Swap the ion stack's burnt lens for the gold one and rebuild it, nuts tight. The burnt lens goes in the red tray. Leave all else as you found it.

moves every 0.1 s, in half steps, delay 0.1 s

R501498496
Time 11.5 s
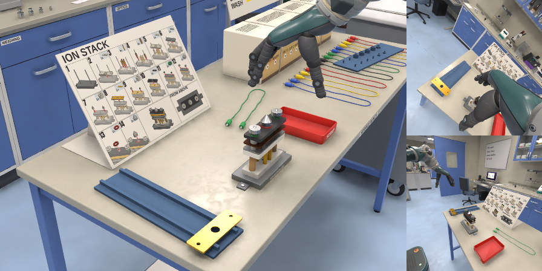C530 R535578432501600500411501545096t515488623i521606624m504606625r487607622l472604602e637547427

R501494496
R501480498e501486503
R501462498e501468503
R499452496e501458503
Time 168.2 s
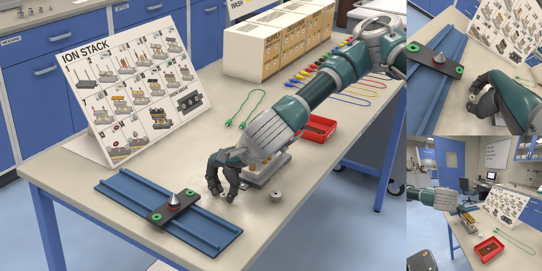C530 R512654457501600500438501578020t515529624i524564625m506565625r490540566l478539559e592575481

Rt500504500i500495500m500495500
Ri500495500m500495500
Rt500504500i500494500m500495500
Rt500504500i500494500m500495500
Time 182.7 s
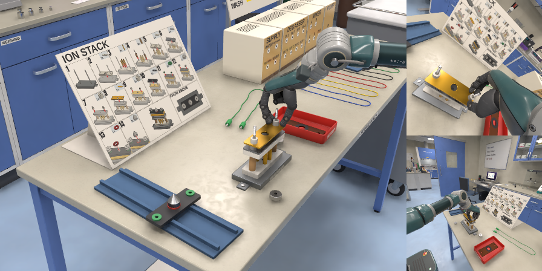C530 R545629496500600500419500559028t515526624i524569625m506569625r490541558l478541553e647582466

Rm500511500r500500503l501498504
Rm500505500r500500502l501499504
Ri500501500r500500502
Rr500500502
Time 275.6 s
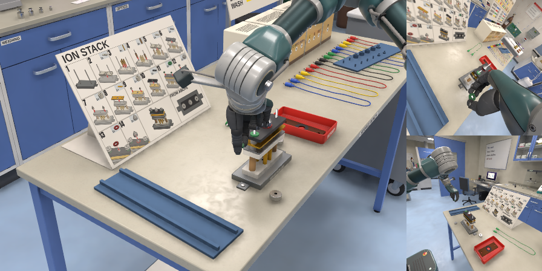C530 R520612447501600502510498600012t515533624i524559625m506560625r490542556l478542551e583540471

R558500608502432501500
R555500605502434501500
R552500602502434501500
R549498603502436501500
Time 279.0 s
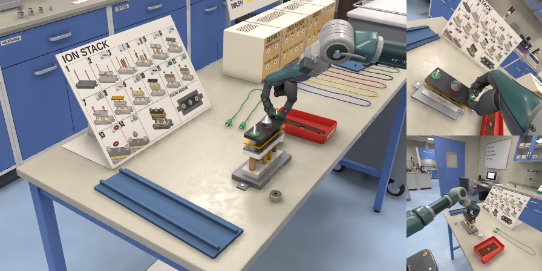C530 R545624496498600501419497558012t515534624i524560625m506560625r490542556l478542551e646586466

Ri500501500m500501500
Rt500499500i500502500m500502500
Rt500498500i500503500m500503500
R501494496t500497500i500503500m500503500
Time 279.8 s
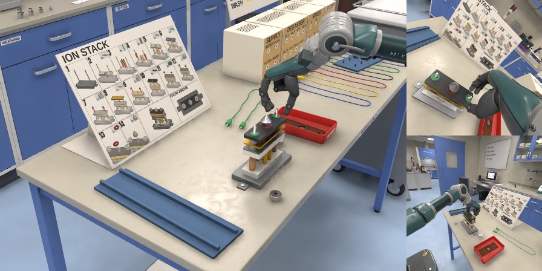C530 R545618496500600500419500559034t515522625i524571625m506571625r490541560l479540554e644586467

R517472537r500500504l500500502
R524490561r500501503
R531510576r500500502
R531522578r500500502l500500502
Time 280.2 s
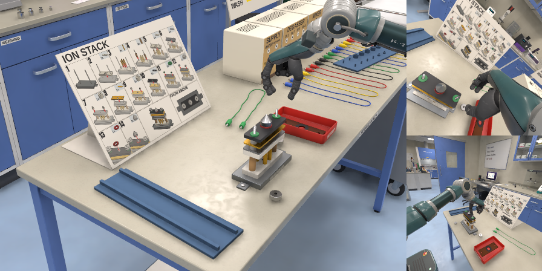C530 R549613506500600500419500558037t515521625i524572625m506573625r490541564l478540557e645585467

R524544561e503510497
R514566539e504514495
R507586517l501500501e508502494
R501596503e510482497
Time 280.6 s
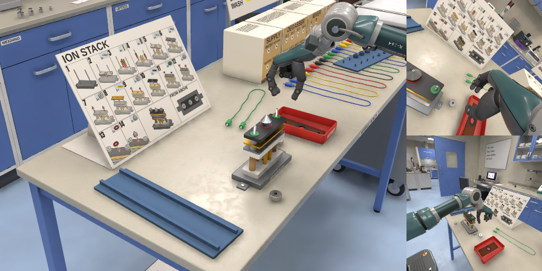C530 R553625518500600500419500558037t515521625i524572625m506573625r490541566l478540559e646586466

R501586496l501499501e504482499
R501560496e499486502
R501530498e499490502
hold
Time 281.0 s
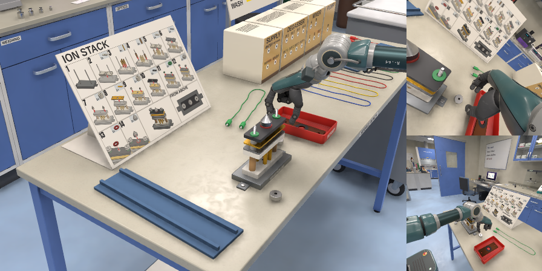C530 R553641519500600500419500558037t515521625i524572625m506573625r490541566l479539560e646583467

hold
hold
R495516490
R489534483
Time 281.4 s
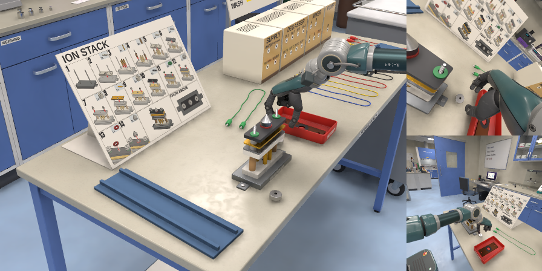C530 R553641519500600500419500559037t515521625i524572625m506573625r490541566l479539560e646583467

R488544485e486486510
R491544489e483480513
R498538493500502500500
R499528496
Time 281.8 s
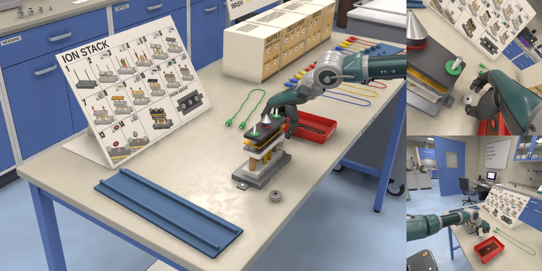C530 R551651516500600500419500558037t515521625i524572625m506573625r490541566l479539560e643580469

R501514496
R501504496
hold
hold
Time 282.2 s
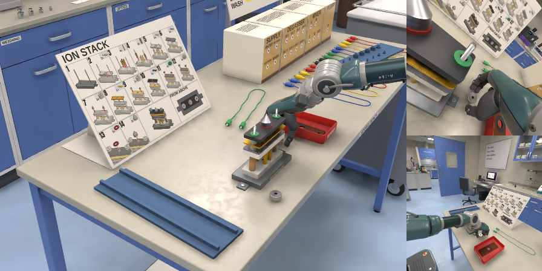C530 R551654516500600500419500559037t515521625i524572625m506573625r490541566l479539560e642579469

hold
Rt500503500i500497500m500497500
Rt500506500i500495500m500495500
Ri500495500m500495500
Rt500505500i500495500m500495500
Rt500505500i500495500m500495500
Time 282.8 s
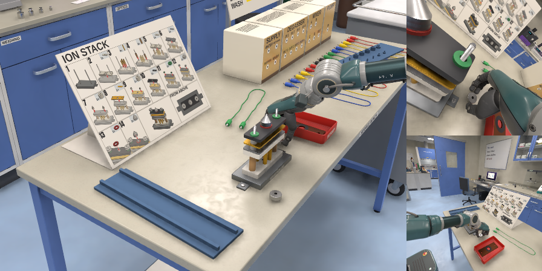C530 R551654516500600500419500559026t515526625i524567625m506567625r490541566l479539560e642579469

Rt500505500i500495500m500495500
Rt500500499i500499500m500494500
Rt500506498i499497499m500497499
Rt501514496i499494498m500495497r500500497l500500498
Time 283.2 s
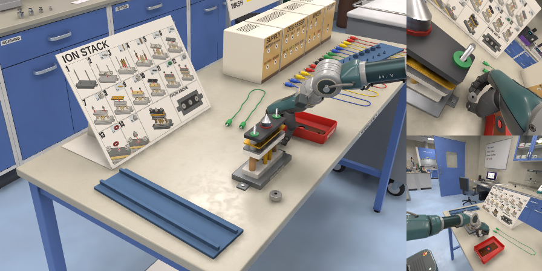C530 R551654516500600500419500559022t515527625i524564626m506563626r490541566l479539560e642579469

Rm500496497
R501496498r500500497l501500497
R501486498i499494498r500500497
R501470498m500495498r500500497l501501497
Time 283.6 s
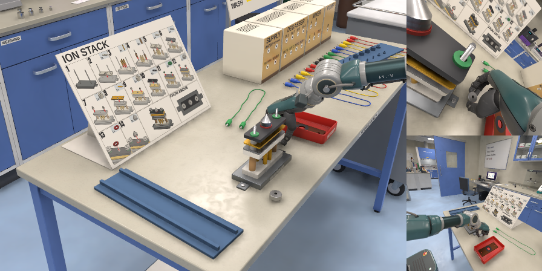C530 R551653516500600500419500559019t515530624i524564625m506564625r490540563l479539557e643579469

R501440496500498500500r500500497
R501412496r500500497l500500498
R502384494t502513496l500500498
R500370494500498500500t502514496i498493498m499494498r500501497l500500498
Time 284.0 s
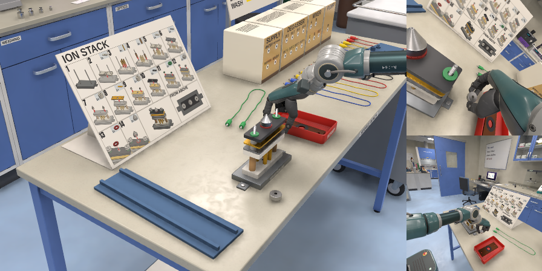C530 R551639516500600500419500559019t515529624i524564625m507564625r490540559l479540554e646580467

R498376487t502516495i498492497m499493497l500501498
R495396477501496498500i498491497e492504504
R484428452501496498500r499501499l500501499
R476456428500494500500l500501499
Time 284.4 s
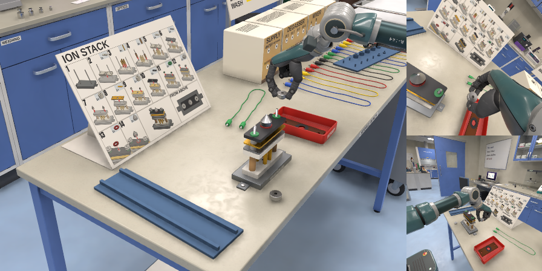C530 R550615513500600501418499557019t515530624i523564625m506563625r490541557l479541552e645580467

R474482420498494499500
R479498425498494499500r500502499
R485516451
R494526475
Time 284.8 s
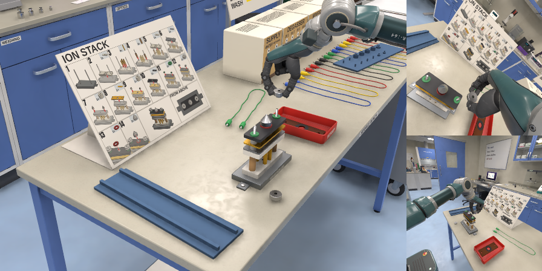C530 R545612498500600500416500554019t515530624i523564625m506563625r490543556l478541551e645580468

R499520491
hold
R499500496
hold
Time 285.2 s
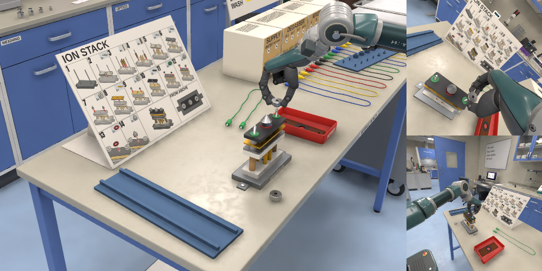C530 R544616497500600500416500554019t515530624i523564625m506563625r490543556l478541551e645580467

R501500496
R503504497
R504508495
R502510494t500516496i499491498
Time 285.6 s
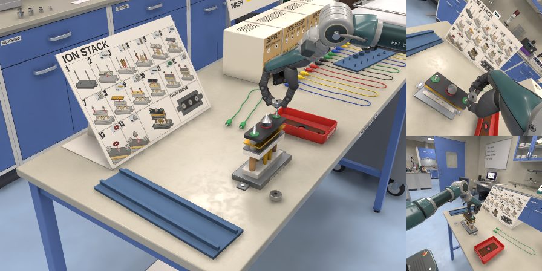C530 R544617497500600500416500554019t515530624i523564625m506563625r490543556l478541551e646580467

R502508494
R501504496
hold
hold
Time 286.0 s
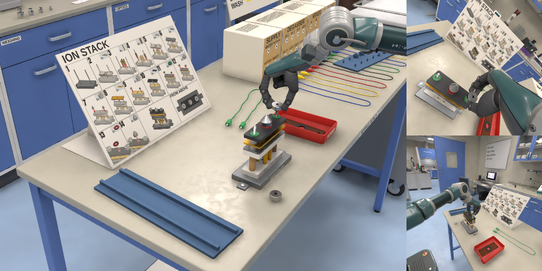C530 R545618496500600500416500554019t514530624i524564626m506564625r490543556l478541551e646580467

hold
R501504496
R501512496t503516495
R501514498
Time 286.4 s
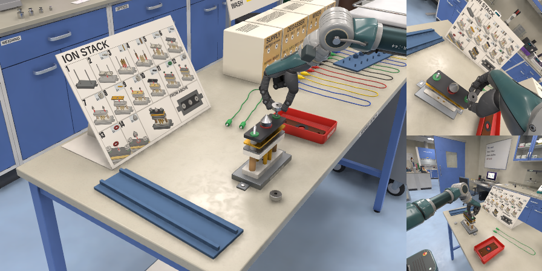C530 R545619496500600500416500554019t514530624i524564626m506564625r490543556l478541551e646580467

R501512496500506500500
R499508496500538500500
R499504496500572500500
R499502496500594500500
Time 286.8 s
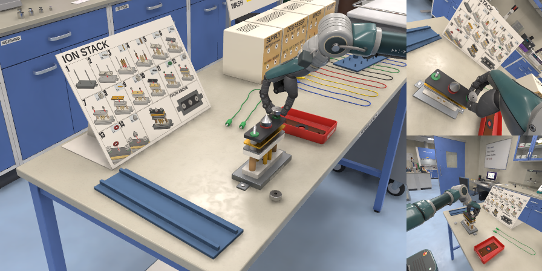C530 R545622496500600500427500568019t514531624i524564626m506564625r490543556l478541551e644579468

R499502496499608497500
R499502497499616497500
R499502497498622499500
R499502497500624500500
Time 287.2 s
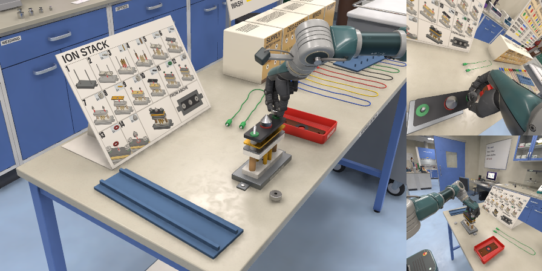C530 R544621496499600499496501600019t514531624i524564626m506564625r490543556l478541551e626573477

R499502497499624497500e389464523
R499504497497618497500e396454513
R499502497499608497500e416444503
R501502498499600497500e429446497
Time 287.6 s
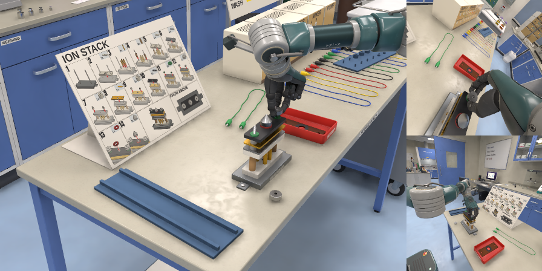C530 R544622496499600500574501567018t514531624i524564626m506564625r490543556l478541551e605565480

R501502498498606499500e439454494
R503502499498616499500t504515496i498490497e449468493
R503500499498622499500
R501502498498622499500e479504499
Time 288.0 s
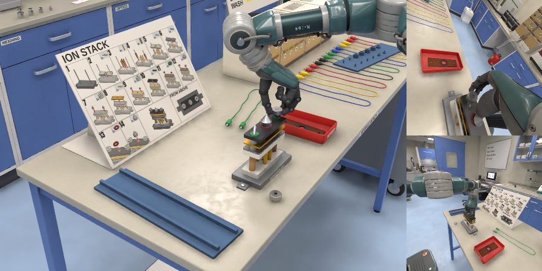C530 R544622497500600500600500495019t514531624i524564626m506564625r490543556l478541551e595558479

R501502498497624501500
R501500496499624502500
R503500497499624502500
R503500497497624501500e560518503
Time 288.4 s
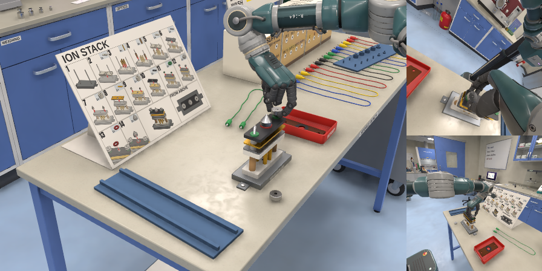C530 R544622497500600501558500419019t515531624i524564626m506563625r490543556l478541551e599561480

R503500497497624501500
R503500497499624502500
R504500495499624502500
R504500495499624502500
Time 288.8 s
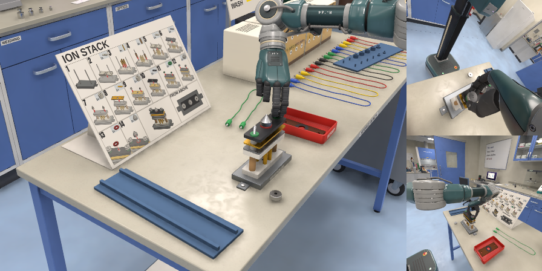C530 R545622497501600501473501404019t515530624i524564625m506563625r490543556l478541551e618567478

R502500494499622502500
R502500494499620504500
R502500494499614504500
R502500494499606502500
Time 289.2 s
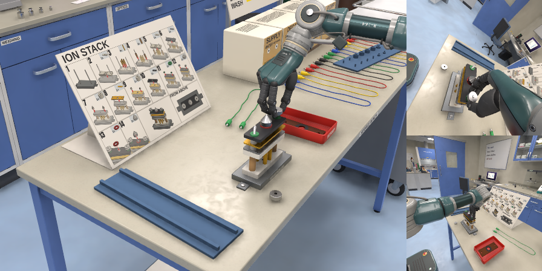C530 R545622497501600500409501459019t514530624i524564625m506563625r490543556l478541551e639579471

R499500496499592502500
R499500496499556502500
hold
hold
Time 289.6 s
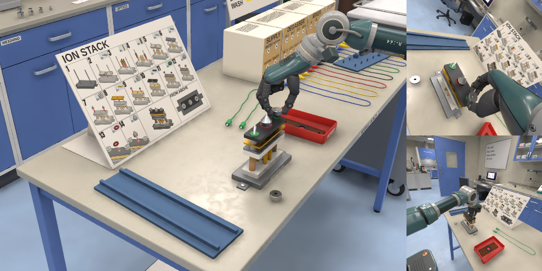C530 R545622496500600500401500511019t514530624i524564625m506564625r490543556l478541551e645582468

Rt504515495i499491497m500494498
R499496497502496501500t502507498i499496499m500497499
R496494499502488501500t500499500i499500500m500500499
R496494499500456500500i500501500m500501500
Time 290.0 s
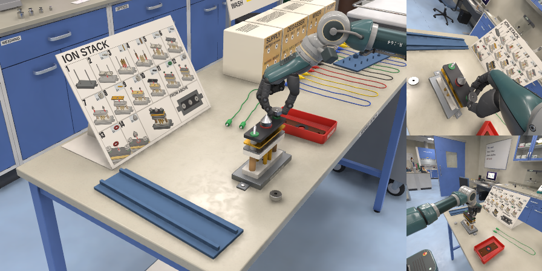C530 R545622497500600500400500509020t514529624i524564625m506564625r490543556l478541551e644582468

R499496497500422500500t500499500i500502500m500502500
R499498497500402500500t500499500i500503500m500503501
R499498496502392501500t499498500i500504500m500504500
R499498496502384501500t499497500m500503500
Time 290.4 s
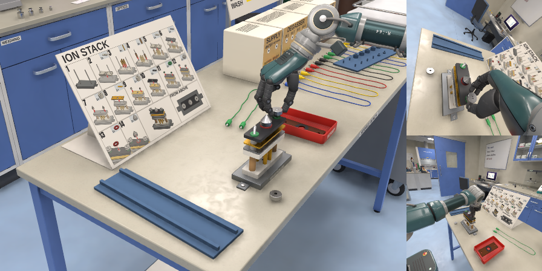C530 R544621497500600500412500453026t515526625i523567626m506566625r490543556l478541551e633575474

R501498496500380500500t499498499i500502500e392444533
R501498496501378498500t500499500r500498502l500499501
R503496499503378499500t501500500r500499504l500499503
R503500497501378498500r500498507l501498507
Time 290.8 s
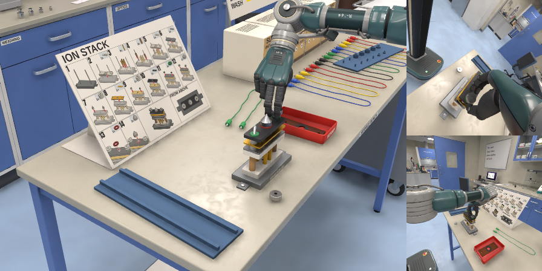C530 R544621496499600500479500402030t514524624i523569626m506569625r490542557l478541551e612565479

R503498497501378498500e408474503
R503498497503378499500m501501500r500500503l500500502
R503498497503378497500r500500502l500500502e445472494
R505500497503378497500r500500502e462470493
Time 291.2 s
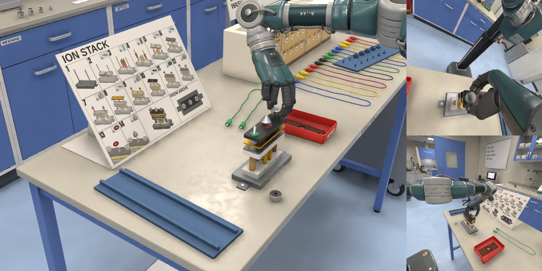C530 R544621496498600499563501422030t515524625i523569626m506569625r490541563l478539557e597560480

R503498499503378497500
R504498499503378499500r500499501l500500501e506480496
R502498501504378499500r500499501
R503498499504378499500
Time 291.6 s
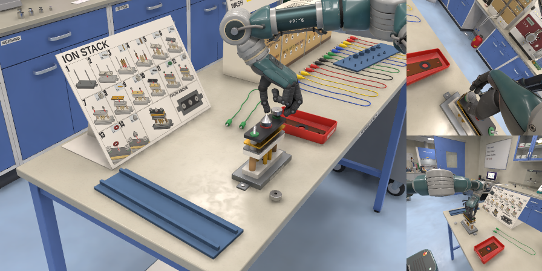C530 R545621497500600499600500500031t515524624i523569626m507569625r490540565l478539559e598556479

R501498498503378499500
R501498498503378499500
R499500497502380501500
R499500496502380501500e606566492
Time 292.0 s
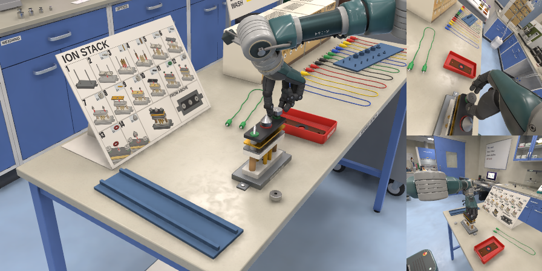C530 R545621497500600500562500578031t515524624i523569626m507569625r490540566l478539559e613561478

R499498496502378501500
R501498498502380501500
R499498497502382501500
R499498497502386501500e590562459
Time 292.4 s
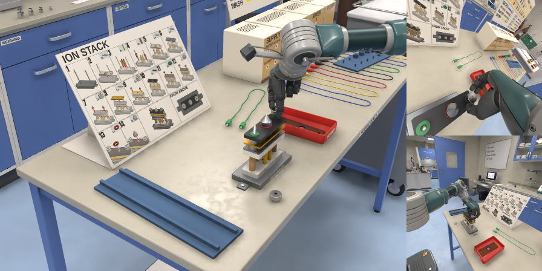C530 R544621497501600499479501598031t515524624i523569626m507569625r490540566l478539559e635577473

R501498498501394503500
R503498499501404503500
R500496500501436504500
R500498500499474502500
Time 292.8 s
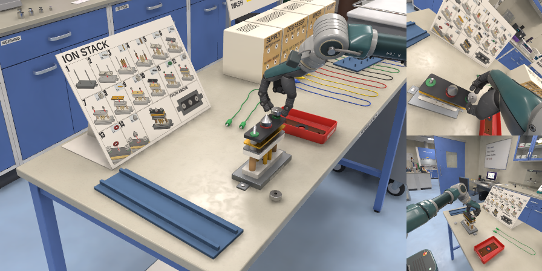C530 R544621497501600501419500558031t515524624i523569626m507569625r490540566l478539559e645583467

R499500497499494502500
hold
R501498496
hold
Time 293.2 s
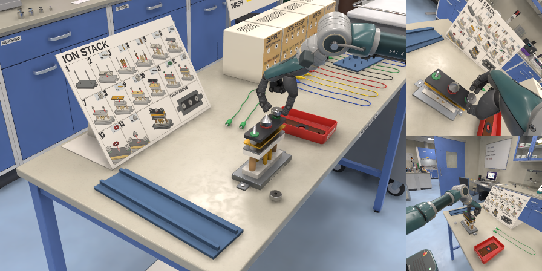C530 R544621497500600501415499553031t515524624i523569626m507569625r490540566l478539559e645583467

hold
Rt500505500i500495500m500496500
hold
Rt500505500i500494500m500495500
Rt500500499i500494500m500495501
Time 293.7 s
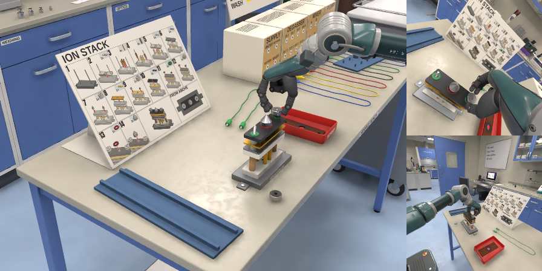C530 R544621497500600500415499553024t515527625i523565626m507566625r490540566l478539559e645583467

Rt500499500i500494500
Rt500503499i500499499m500499499
Rt501510498i500498499m499498498
Rt501516496i499496498m499496497r500500497l501500497
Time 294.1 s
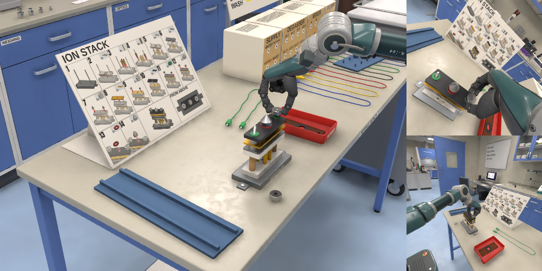C530 R544621497500600500415499553022t515526625i524561625m507563625r490540566l478539559e645583467

R501500496500516500500t501517496i499494498m499494498
R501500498498552499500i499493498m500494498r500500497
R501500498498582499500r500500497l501501498
R501500498498600499500t502514496l501501498
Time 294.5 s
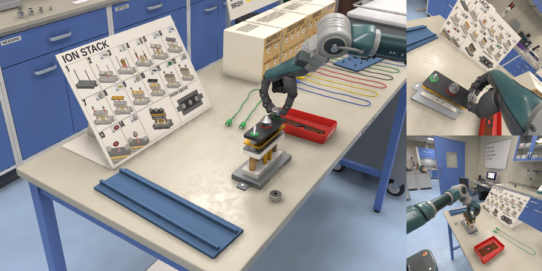C530 R544621497500600500431500572019t514529624i524561625m506563625r490540562l479539556e642581469

R501500498498608499500m500493497r500500497l500500498
R501500498499614497500r500500497l500500498
R503500499499620497500e393444535
R503500499501622498500r500501498l500501498
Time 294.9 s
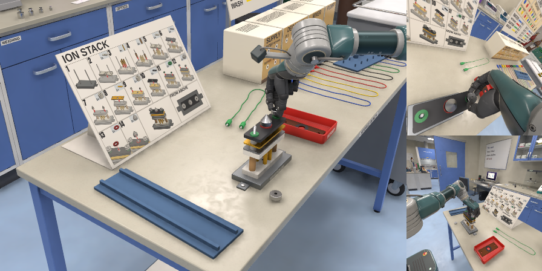C530 R544621497499600499503501600019t514529624i524561625m506563625r490540559l479540553e624571477

R503500499501624498500
R503500497498624499500e399464510
R503500497496624499500t503515496r499501499l500501499e411456501
R502500494496622499500e425456496
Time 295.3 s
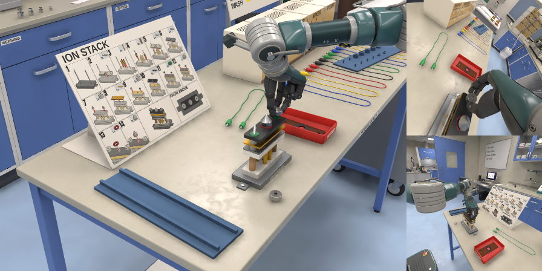C530 R545621497499600501580500560019t514528624i524561625m506563625r490541557l479541552e604561480

R502500494496622499500e441464493
R502500494497624501500r500502499
R501500496497624501500e477498499
R499500496497622501500
